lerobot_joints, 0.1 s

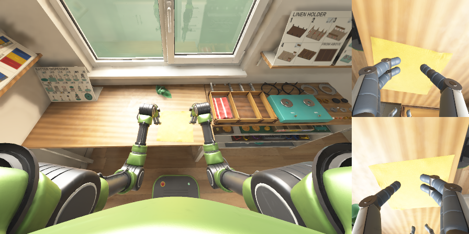R joints -10 6 103 -2 -69 -163, 560 -120 884, 0 15 -99, -100 6 1, 40, tips 0 -29 146, 12 28 146, -12 28 147. L joints -9 5 104 -1 -69 -164, 555 130 882, 0 -16 -99, 100 8 -1, 40, tips 0 29 145, 12 -28 146, -12 -28 147. Torso joints 654. Base. Head 0 58. Camera 102 0 1645, 53 0 -85, 0 -100 0
{"right_j1.pos": -9.9, "right_j2.pos": 6.2, "right_j3.pos": 103.3, "right_j4.pos": -1.9, "right_j5.pos": -69.1, "right_j6.pos": -163.5, "right_grip.pos": 32, "right_thumb_x.pos": 0.0, "right_thumb_y.pos": -29.1, "right_thumb_z.pos": 145.5, "right_index_x.pos": 11.5, "right_index_y.pos": 28.2, "right_index_z.pos": 146.5, "right_middle_x.pos": -11.5, "right_middle_y.pos": 28.0, "right_middle_z.pos": 146.6, "left_j1.pos": -8.5, "left_j2.pos": 5.1, "left_j3.pos": 104.2, "left_j4.pos": -1.3, "left_j5.pos": -68.9, "left_j6.pos": -163.6, "left_grip.pos": 32, "left_thumb_x.pos": 0.0, "left_thumb_y.pos": 29.3, "left_thumb_z.pos": 145.4, "left_index_x.pos": 11.5, "left_index_y.pos": -28.1, "left_index_z.pos": 146.4, "left_middle_x.pos": -11.5, "left_middle_y.pos": -28.3, "left_middle_z.pos": 146.7, "t1.pos": 654.0, "forward.pos": 0.0, "left.pos": 0.0, "turn_left.pos": 0.0, "pan.pos": -0.1, "tilt.pos": 58.0}

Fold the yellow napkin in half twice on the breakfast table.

{"right_j1.pos": -11.1, "right_j2.pos": 3.6, "right_j3.pos": 104.4, "right_j4.pos": -3.9, "right_j5.pos": -66.4, "right_j6.pos": -162.5, "right_grip.pos": 32, "right_thumb_x.pos": 0.0, "right_thumb_y.pos": -29.6, "right_thumb_z.pos": 145.0, "right_index_x.pos": 11.5, "right_index_y.pos": 28.1, "right_index_z.pos": 146.5, "right_middle_x.pos": -11.5, "right_middle_y.pos": 28.9, "right_middle_z.pos": 146.6, "left_j1.pos": -9.5, "left_j2.pos": 3.1, "left_j3.pos": 104.8, "left_j4.pos": -2.7, "left_j5.pos": -66.2, "left_j6.pos": -163.4, "left_grip.pos": 32, "left_thumb_x.pos": 0.0, "left_thumb_y.pos": 29.5, "left_thumb_z.pos": 146.0, "left_index_x.pos": 11.5, "left_index_y.pos": -28.3, "left_index_z.pos": 147.1, "left_middle_x.pos": -11.5, "left_middle_y.pos": -28.4, "left_middle_z.pos": 146.8, "t1.pos": 653.9, "forward.pos": 0.0, "left.pos": 0.0, "turn_left.pos": 0.0, "pan.pos": -0.1, "tilt.pos": 58.0}
